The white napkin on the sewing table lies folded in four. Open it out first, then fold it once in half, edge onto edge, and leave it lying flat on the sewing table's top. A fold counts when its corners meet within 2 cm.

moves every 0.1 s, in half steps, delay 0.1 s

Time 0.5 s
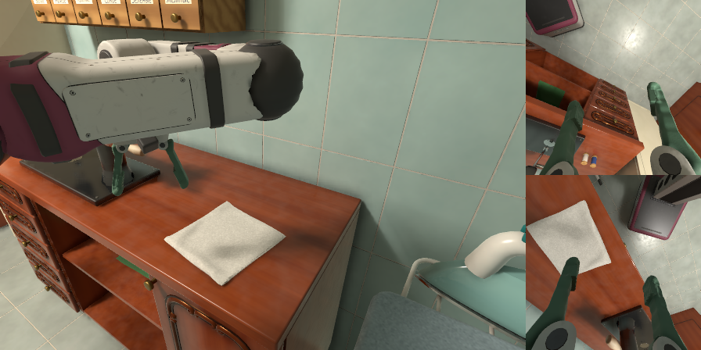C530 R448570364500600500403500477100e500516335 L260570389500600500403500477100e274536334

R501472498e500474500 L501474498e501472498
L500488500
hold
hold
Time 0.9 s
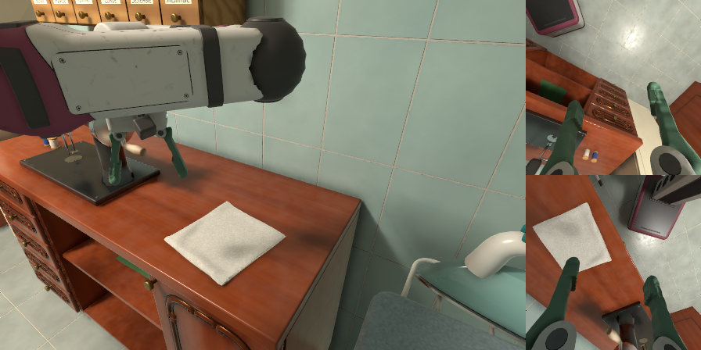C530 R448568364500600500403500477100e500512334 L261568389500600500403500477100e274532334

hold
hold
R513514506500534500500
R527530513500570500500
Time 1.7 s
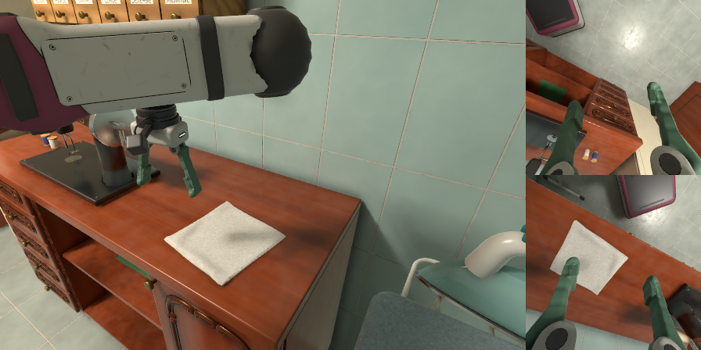C530 R457577368500600499413500549100e501511330 L261568389500600500403500477100e274532334

R532534516501580498500
R532534516500580500500
R531536515500582500500
R531536515501582498500
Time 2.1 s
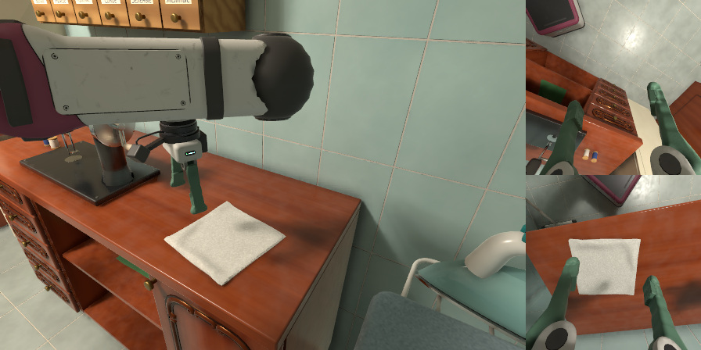C530 R465586372500600499465500594100e502518328 L261568389500600500403500477100e274532334

R532534516501580498500
R532534516500580500500
R531534518502582501500
R531534518501580498500
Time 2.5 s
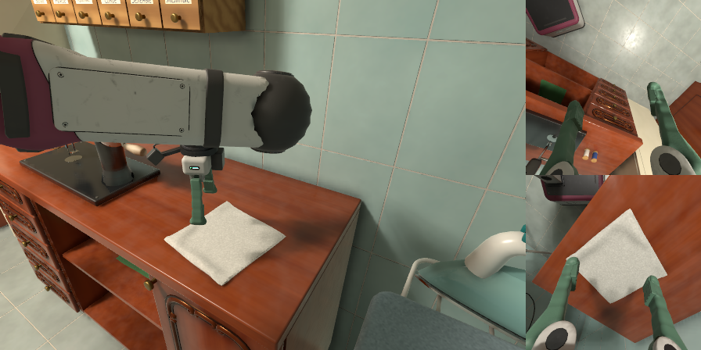C530 R471593376499600500520500598100e502526326 L261568389500600500403500477100e274532334

R531532515501578498500
R527530513501570498500
R519520508500546500500
R507506504500520500500
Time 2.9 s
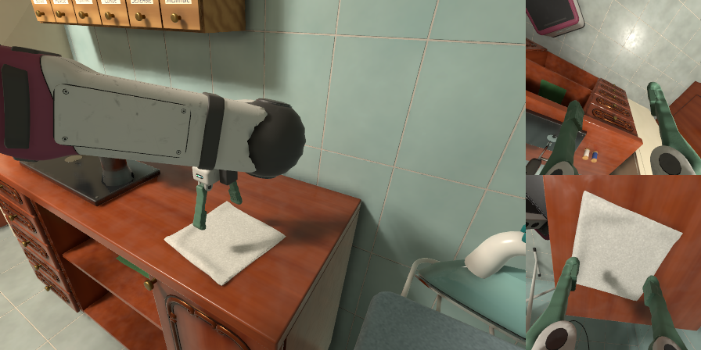C530 R477599379499600500564501577100e500533325 L261568389500600500403500477100e274532334

R502500501
hold
hold
R501532503
R501564506500502500500
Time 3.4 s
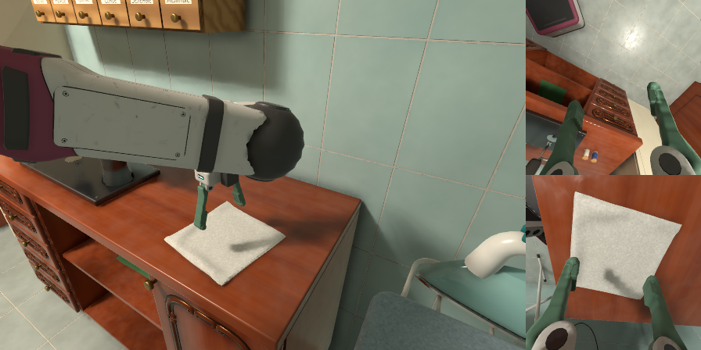C530 R477600379500600500566500575100e499536325 L260568389500600500403500477100e274532334

R502570508
R503562507
R501546503
R500530500
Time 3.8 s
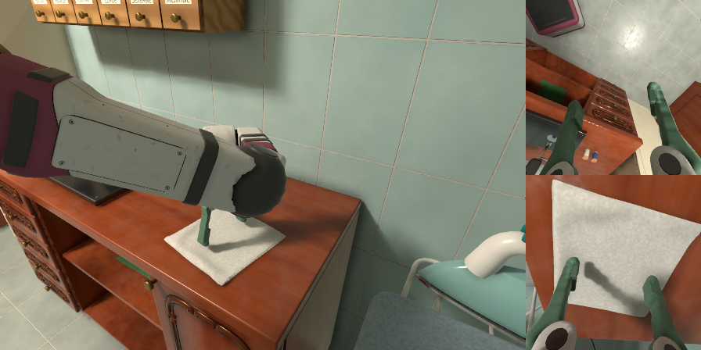C530 R478615380499600499567501575100e494548325 L261568389500600500403500477100e274532334

R500514500
hold
hold
hold
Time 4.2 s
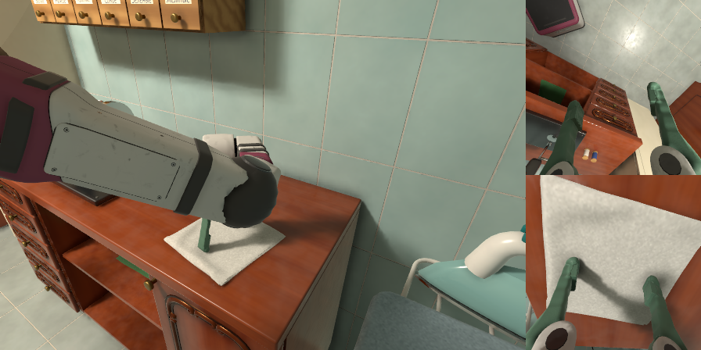C530 R477616380500600500566500575100e494549325 L260568389500600500403500477100e274532334

R511510495500520500500
R522510488500540500500
R528508487500546500500
R530508487500546500500
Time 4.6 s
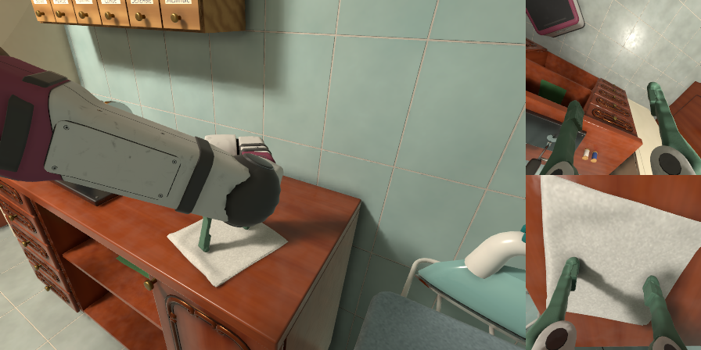C530 R480616379500600500579500561100e496547323 L260568389500600500403500477100e274532334

R529506485500548500500
R528506483500548500500
R528506483500546500500 L502498501
R527504482498546499500
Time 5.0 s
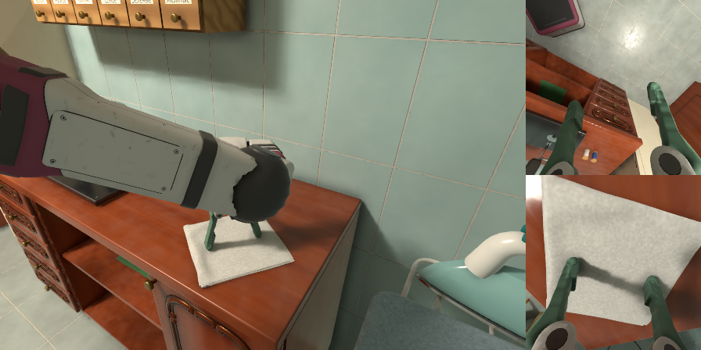C530 R485616376500600501595500531100e498543320 L260568389500600500403500477100e274532334

R523504479498548499500
R523504477500548500500
R521502471500546500500
R516502468500546500500
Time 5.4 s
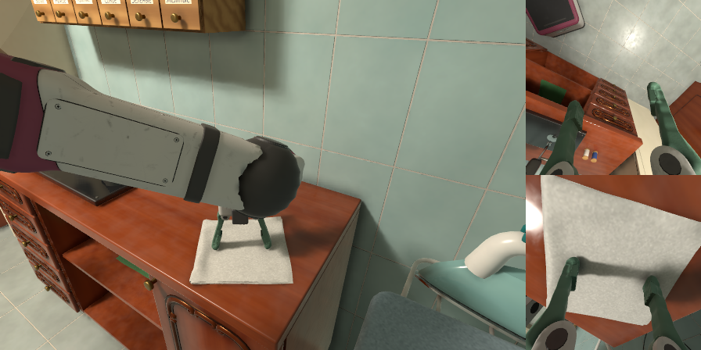C530 R490616371500600501600500496100e500538316 L260568389500600500403500477100e274532334

R514502464500546500500
R513502458500546500500
R511502454499546502500
R509502458499544502500
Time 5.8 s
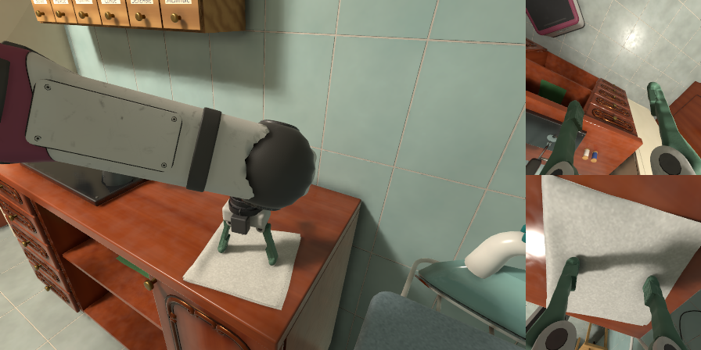C530 R493616363500600501593500462100e502531311 L260568389500600500403500477100e274532334

R506502473500528500500
L502500501
hold
hold
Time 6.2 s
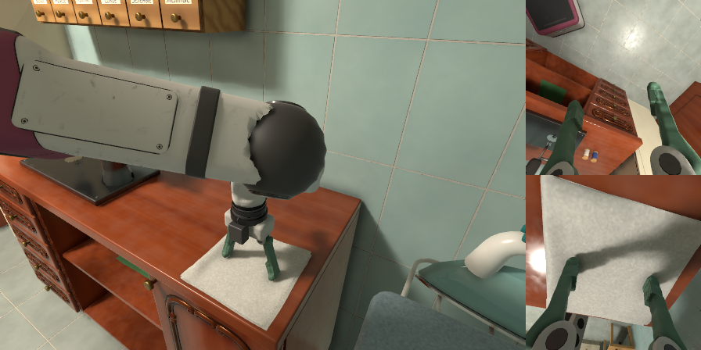C530 R494616359500600501585500448100e503528310 L260568389500600500403500477100e274532334

R507474486499500502490
R514452468499500502490
R516460453497500501477
R521478439493500503462
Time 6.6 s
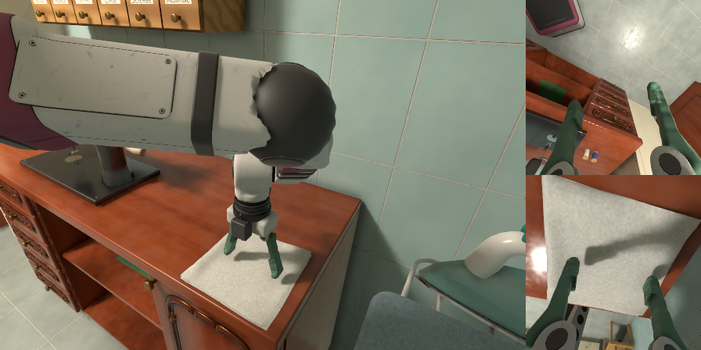C530 R496610354500600500585500448099e504511312 L261568389500600500403500477100e274532334

R525488433483500511500
R528492432473500516460
R527492434471500519467
R524490439473500518475
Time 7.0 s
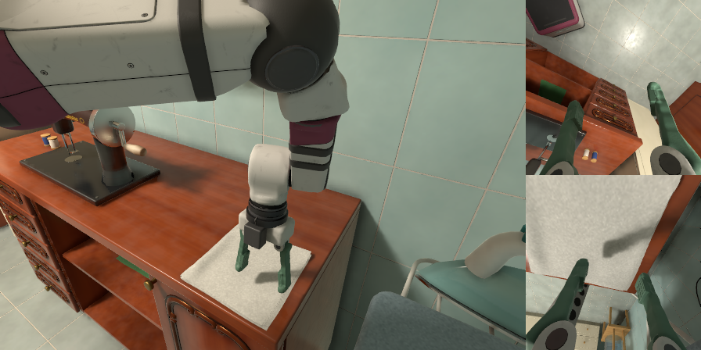C530 R502607340492599486585499448067e504506311 L260568389500600500403500477100e274532334

R513492458482500512500
R504496483492500504500
hold
R500500500
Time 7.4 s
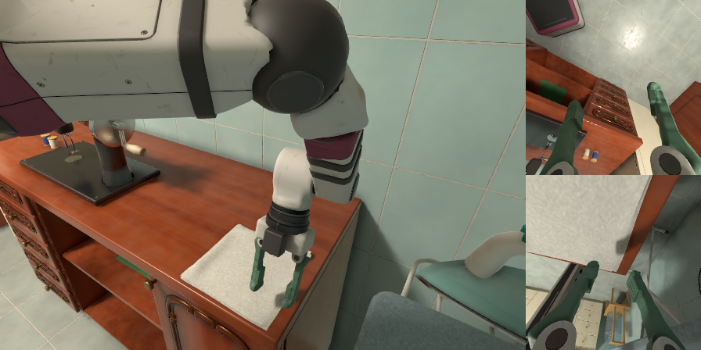C530 R504606333484596475585501448047e504508309 L261568389500600500403500477100e274532334

hold
hold
R497514501510500492489
R492528502519500486480
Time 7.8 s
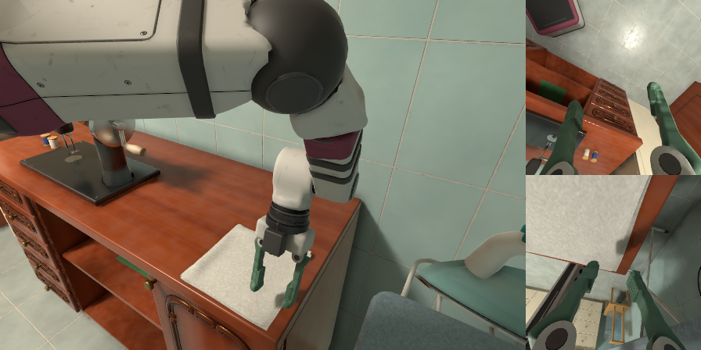C530 R504608333488597480585499448047e504508309 L261568389500600500403500477100e274532334

R491530503523500484500
R492528504523500484500
R496526502515500491500
R499526502
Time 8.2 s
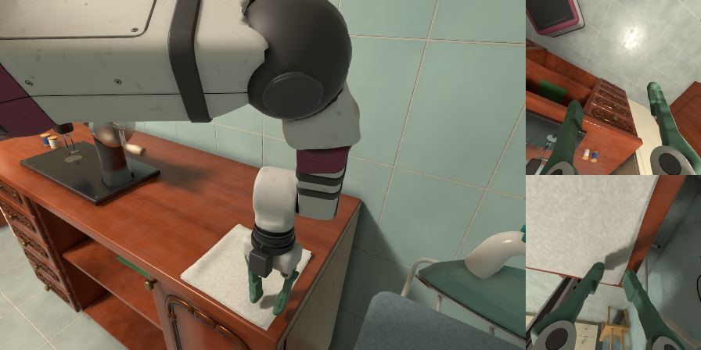C530 R502614333497600493585499448027e504510304 L260568389500600500403500477100e274532334

R500516500
hold
hold
R502504501500500500490
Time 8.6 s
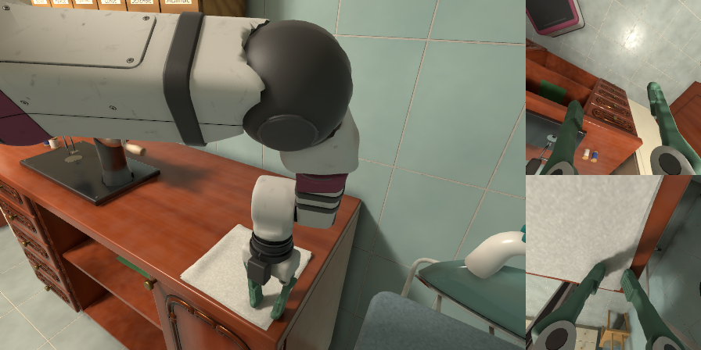C530 R502616333497600493585499448026e504513302 L260568389500600500403500477100e274532334

R502504501500500500490
R500504500498500499490
hold
R503502499
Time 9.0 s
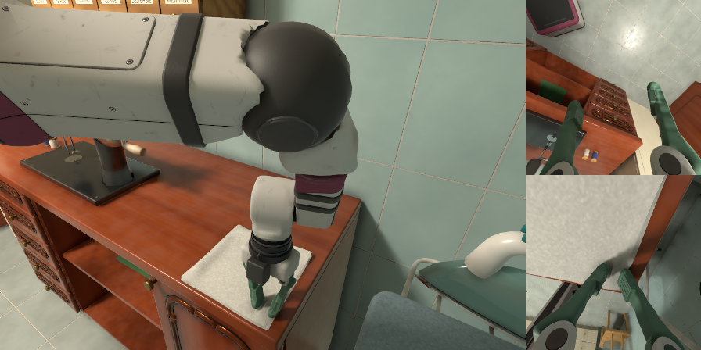C530 R502616334497600493585499448016e504513302 L260568389500600500403500477100e274532334

R504502498500500500500
hold
hold
R503502499
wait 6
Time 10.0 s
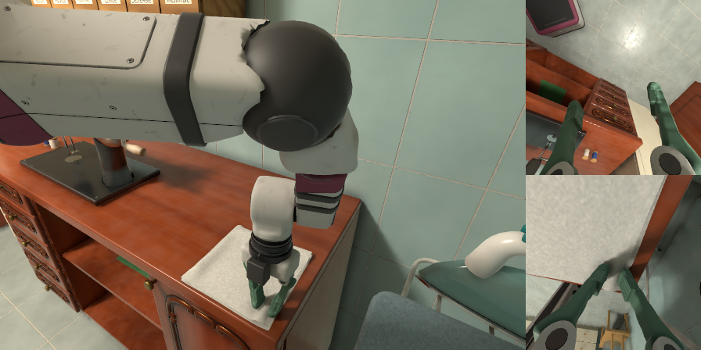C530 R502616333497600494585500448016e504513302 L260568389500600500403500477100e274532334

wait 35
R503502499498500499495
R500502500
R498504503498500499492
R495504504
R496504502500500500494
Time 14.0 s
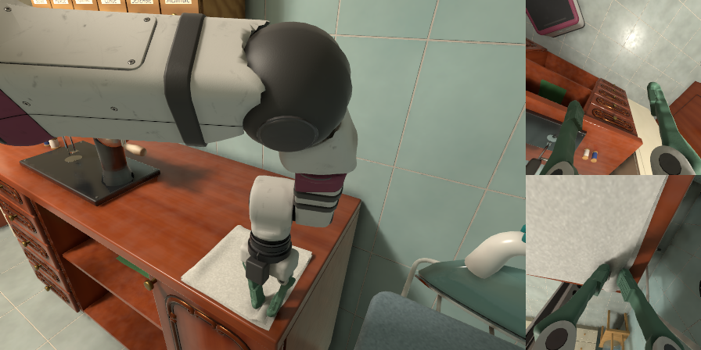C530 R501616334497600493585499447008e504513302 L260568389500600500403500477100e274532334

R496504502
R495504504498500499500
R492504504
R494504506
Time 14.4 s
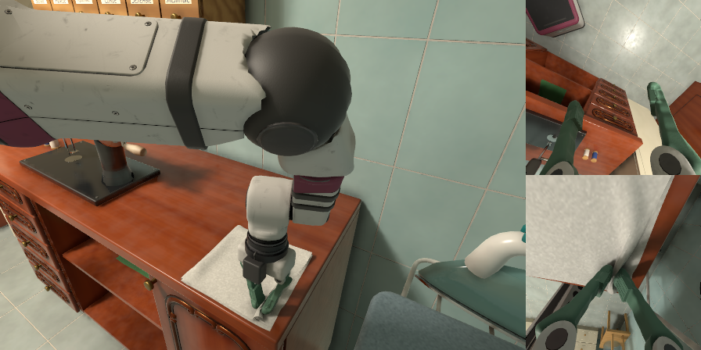C530 R500616335498600493585498447003e504514303 L260568389500600500403500477100e274532334

hold
R499502502
hold
hold
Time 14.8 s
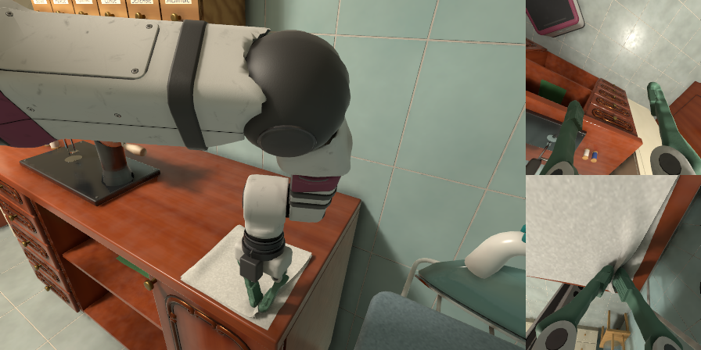C530 R500616335498600493585498447003e504514303 L260568389500600500403500477100e274532334

R496468507485500497500
R491436513471500497500
R487436513471500507500
R485448512475502517500
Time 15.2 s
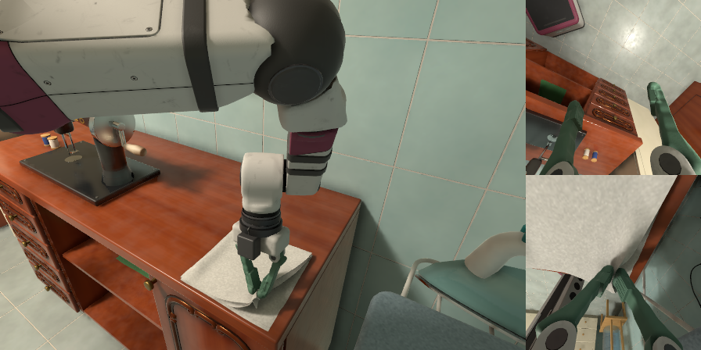C530 R498606337497597478585491448003e503504316 L260568389500600500403500477100e274532334

R485454509473500511500
R483454511474498500500 L502498497
R483452515477496485500
R478448522480494475500
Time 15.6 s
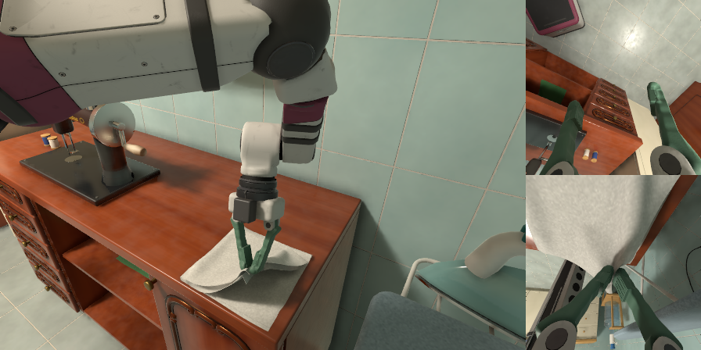C530 R494595341501591458585478453003e502503321 L261568389500600500403500477100e274532334

R471444529488494471500
R469446530497494472500
R479464517500496481500
R493484507 L501498498
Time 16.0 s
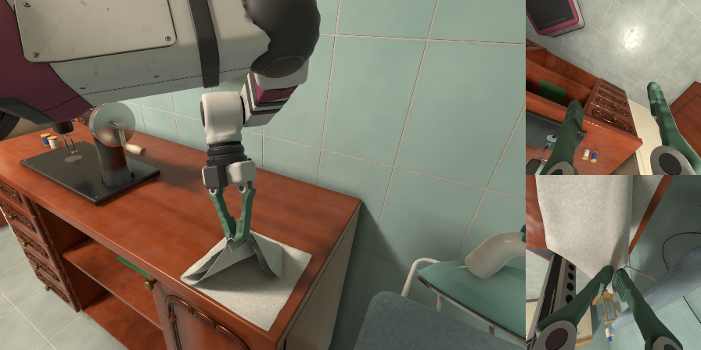C530 R489586346518588457582462456003e502504326 L260568389500600500403500477100e274532334

R500496500498500499500
hold
hold
hold
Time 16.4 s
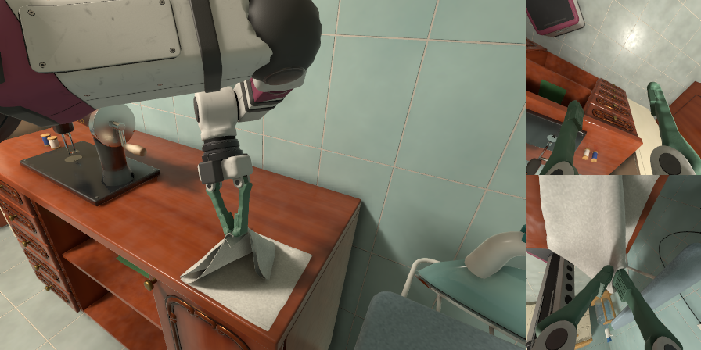C530 R489585346518588456582462457003e502505325 L261568389500600500403500477100e274532334

hold
hold
R469484525511500502500
R435468551522498503500
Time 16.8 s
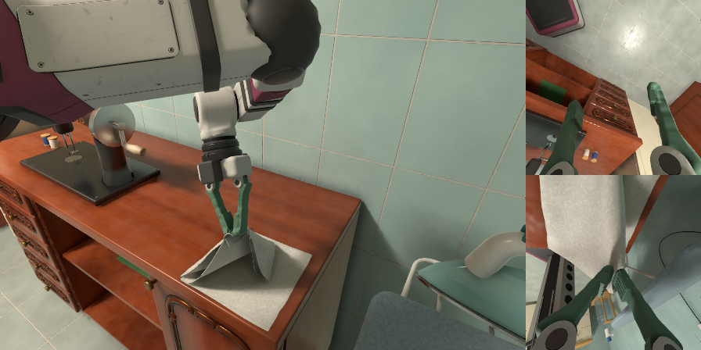C530 R486584348517590459582464455003e501504326 L261568389500600500403500477100e274532334

R423464559529498503500
R419472561537498505500
R416482562541500515500 L500500500
R415492559539500524500
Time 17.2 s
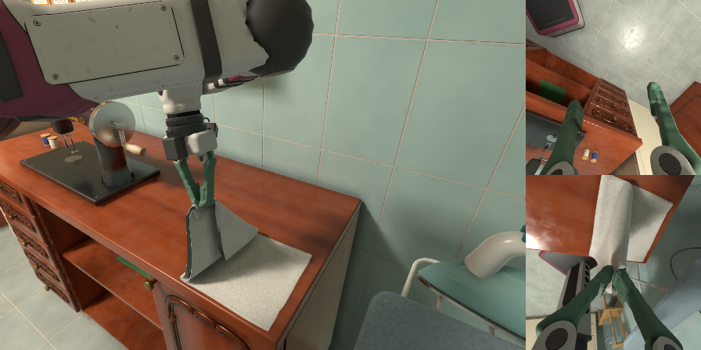C530 R468577361513598484584481449003e501505330 L260568389500600500403500477100e274532334

R428500548531500523500
R441506538519500518500
R452510533511500509500 L500500500
R454514530504500505495
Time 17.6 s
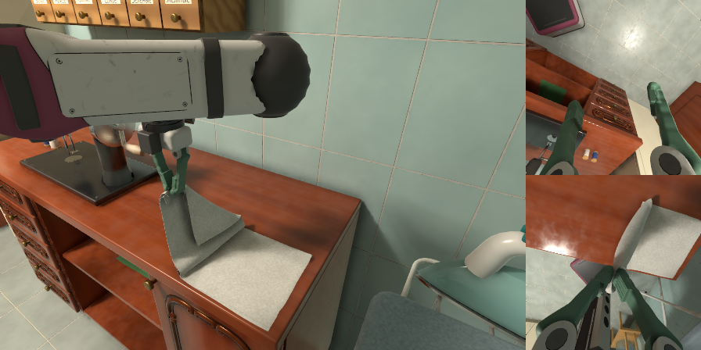C530 R455578370500600500585500448002e500523333 L261568389500600500403500477100e274532334

R447520532
R438528536502500504500
R430542538506500509500
R426554535508500513500 L500500500
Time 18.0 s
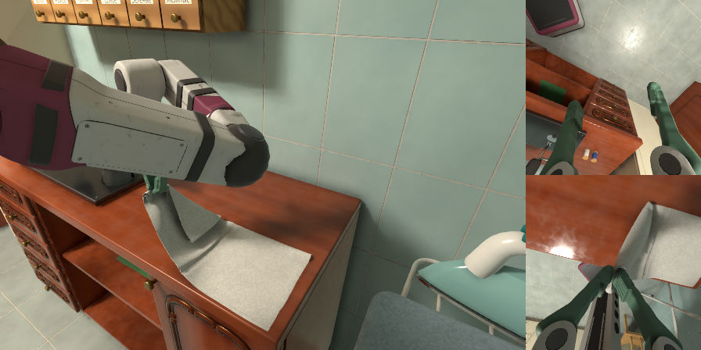C530 R439586379495600503585506448002e487550342 L260568389500600500403500477100e274532334

R432560530508500513500
R447562522506500509500
R461562515
R471558507500500500500
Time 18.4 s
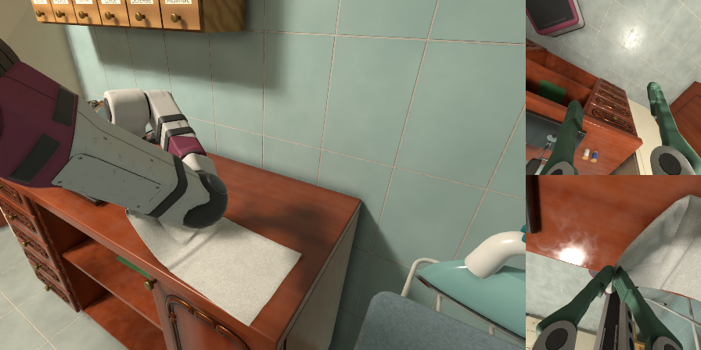C530 R429598383490599505585511448002e473567341 L261568389500600500403500477100e274532334

R479554503499500497500
R484552502499500494500
R490550501498500492500
R494546501497500491510
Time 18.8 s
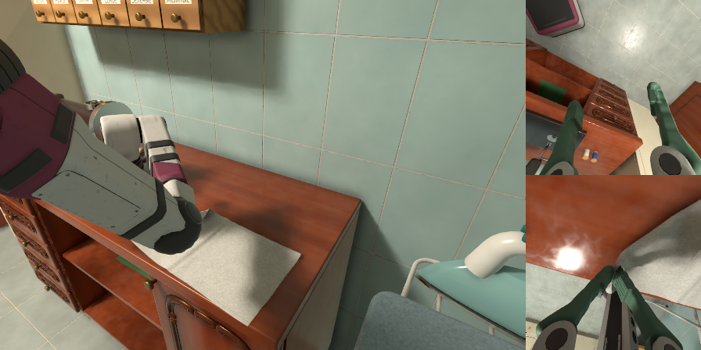C530 R425610384494600504585507448002e463575337 L261568389500600500403500477100e274532334

R497528501
hold
hold
hold
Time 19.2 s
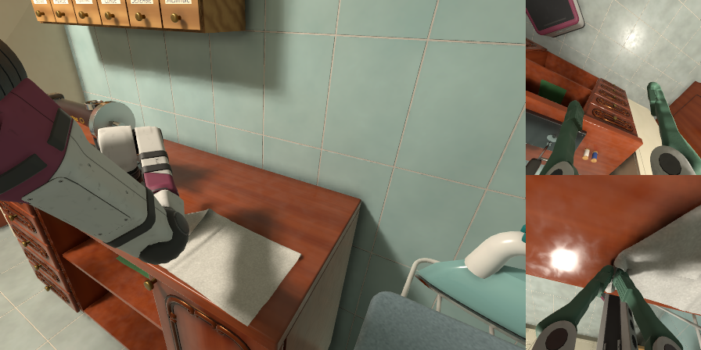C530 R425614384496600503585504448007e460577336 L261568389500600500403500477100e274532334

hold
R500500500500500500514
R496498502
R492496504
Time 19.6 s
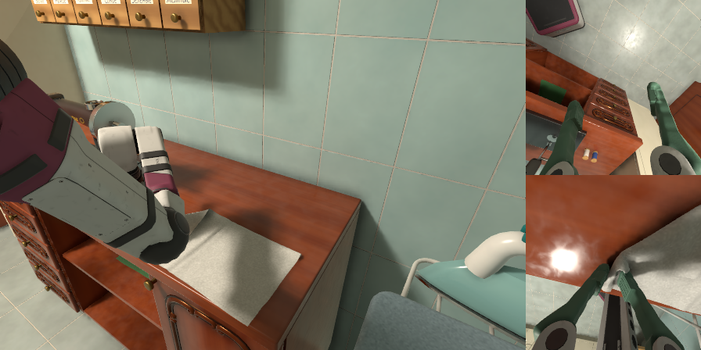C530 R424614384496600503585505448026e460577336 L261568389500600500403500477100e274532334

R489490505
R491488506
R495492504
hold
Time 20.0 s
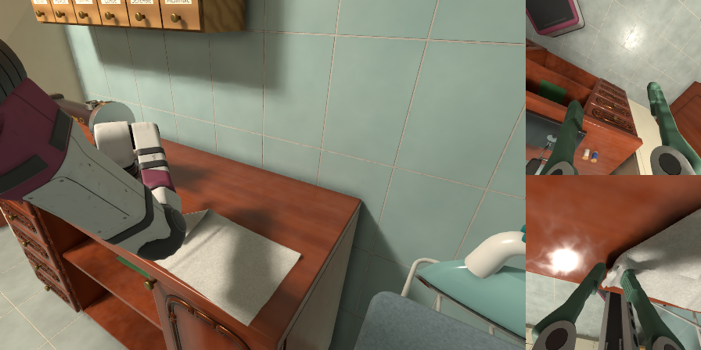C530 R423612385496600503585504448026e458577338 L260568389500600500403500477100e274532334

hold
R499468497501514510512
R499444494501530520515
R502458487490546519500
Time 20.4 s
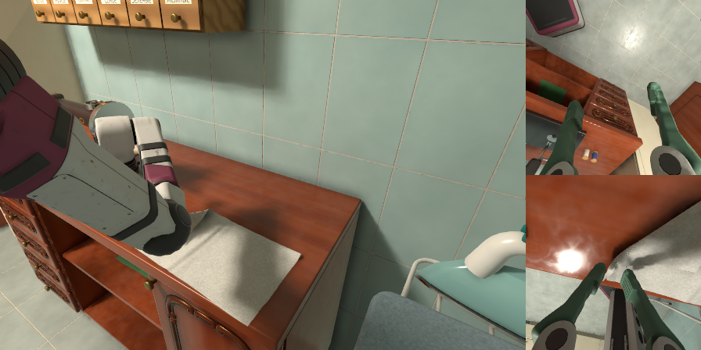C530 R423606385490599504578511439026e463574339 L260568389500600500403500477100e274532334

R505482482476562515517
R506496480476570508500 L500500500
R508502481483574501512
R508506481491576496500
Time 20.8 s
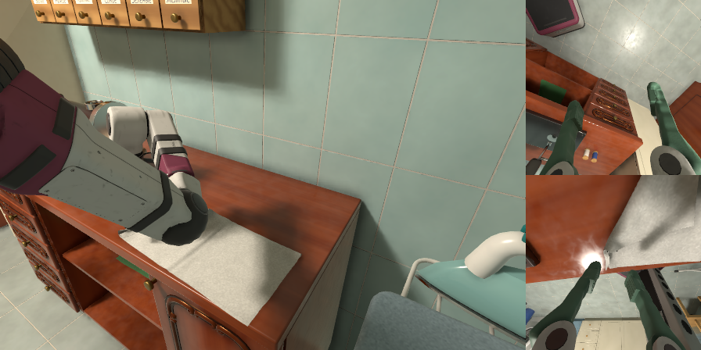C530 R424604381483598496537503407044e468571339 L261568389500600500403500477100e274532334

R508506481496576492500
R508506481497576491500
R508508481497576493500
R508508484499574494500
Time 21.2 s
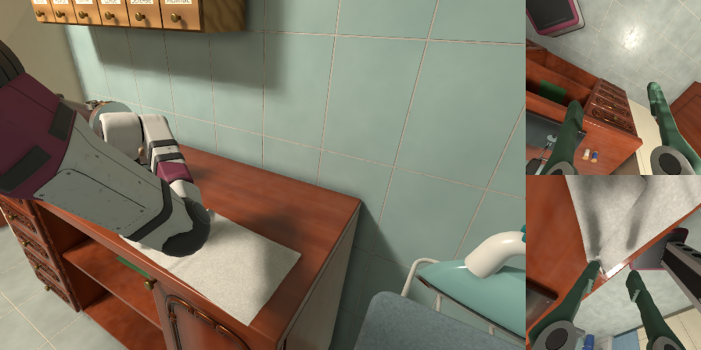C530 R426605376489599503473500404044e469573334 L260568389500600500403500477100e274532334

R508506484498568496503
R505504489498544499500
R501502496500518500500
R500500500
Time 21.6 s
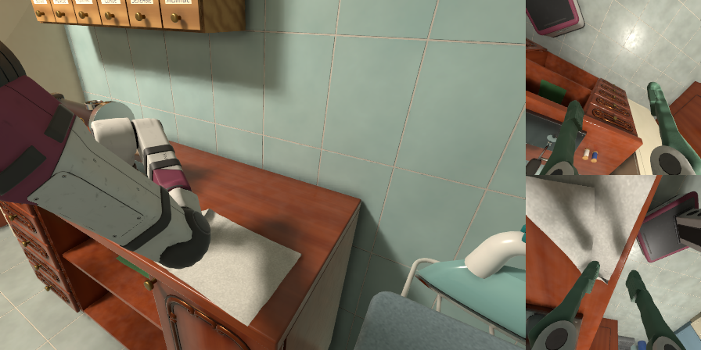C530 R427606374491599506448500415047e470573330 L261568389500600500403500477100e274532334

hold
hold
R500500500500500500500
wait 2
R498528503494508494481
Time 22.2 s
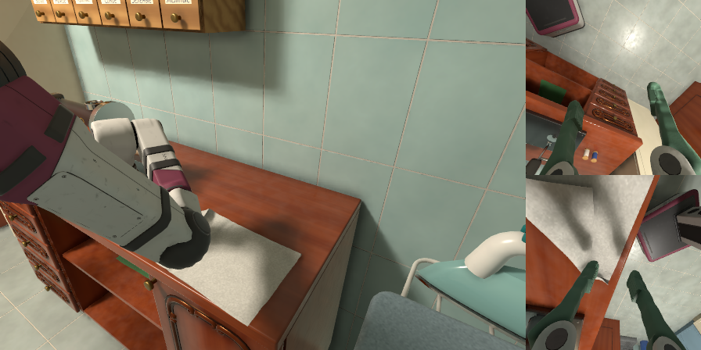C530 R427606374491599506448500415047e470573330 L260568389500600500403500477100e274532334

R498552506491514489500
R498546503493510493500
R499530502
R500516500
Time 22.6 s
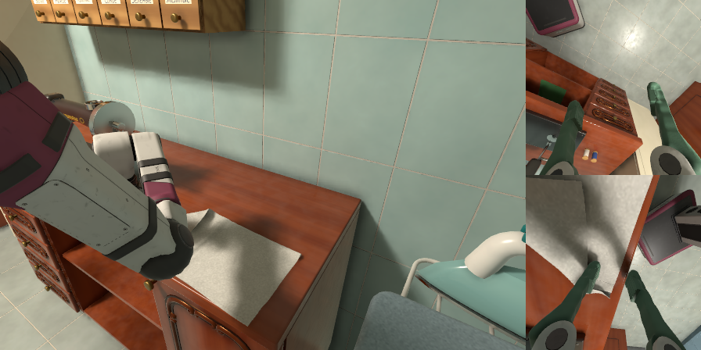C530 R426616375496600501442499419035e463578328 L260568389500600500403500477100e274532334

hold
R501504498500500500493
hold
hold
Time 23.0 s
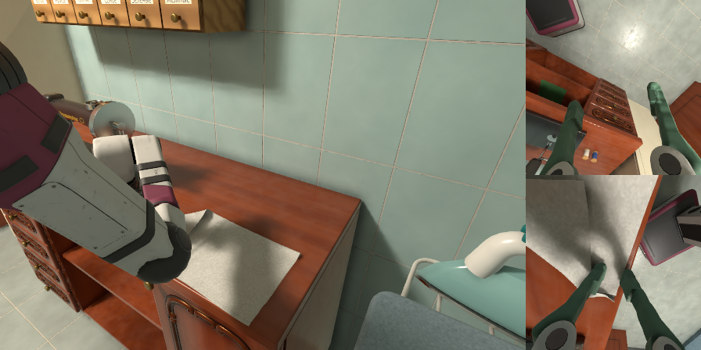C530 R427616375497600502442500419021e463578328 L260568389500600500403500477100e274532334

hold
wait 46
R502504501499500502490
R502504504499500502490
R504504505497500501490
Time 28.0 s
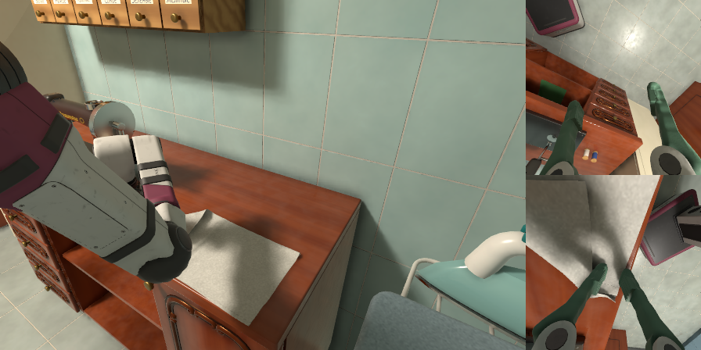C530 R427616375497600502442499419021e463578328 L260568389500600500403500477100e274532334

R506504506
R506506509499500502490
R506506509499500502493
R506504506
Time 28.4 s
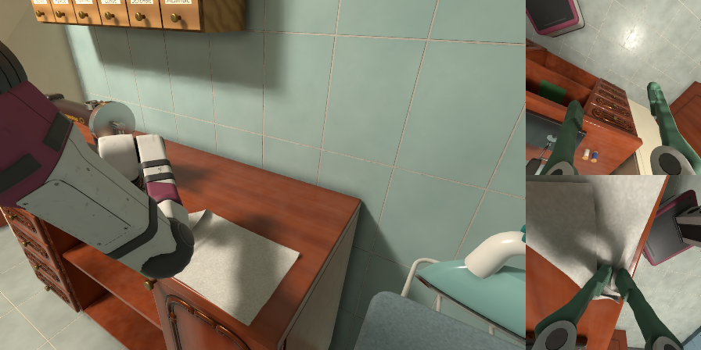C530 R428616377496600500442498419003e464577330 L260568389500600500403500477100e274532334

R506504506499500502495
hold
hold
R503502502
